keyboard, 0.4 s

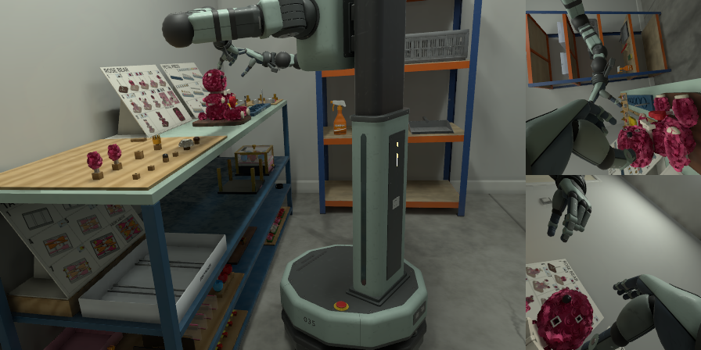R -113 7 1706, -87 49 -1, -48 -86 -18, 81, tips 12 -10 103, 17 89 104, 4 89 105, -11 90 102. L -145 5 1544, -42 70 57, -67 18 -72, 30, tips 12 -10 104, 13 -68 105, 5 -37 62, -9 -34 55. Base. Camera 1026, -2 28 96, 100 7 0

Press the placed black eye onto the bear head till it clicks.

R> r10 w15 i5 q4 l12 L> d3 f5 w7 i2 q4 j5 x9 thumb 0 -4 0 index 0 6 0
